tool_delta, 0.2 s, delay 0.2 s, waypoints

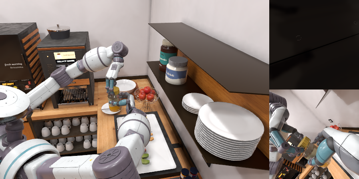R -112 639 961, -84 18 52, 52 0 85, 74, tips 21 10 154, 29 105 155, 5 105 154. L -132 575 972, 1 100 -1, 23 1 97, 64, tips 29 -17 154, 29 -101 155, 5 -101 154. Camera 1110, 0 51 86, 100 -1 0

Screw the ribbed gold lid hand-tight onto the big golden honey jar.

R501499500502500500486t504536495i501479498m501489498 L503499486499500501507t498505500i500495500m500495500
